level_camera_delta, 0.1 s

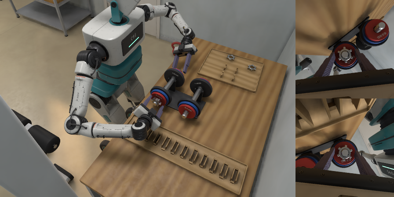R 27 901 741, 28 37 89, -74 -51 44, 70. L 168 903 979, -29 37 -89, 74 -51 -45, 70. Base. Camera 988, -1 76 65, 100 1 0

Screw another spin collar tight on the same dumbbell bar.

R499500500491500485500 L500500500509500515500 B500500500
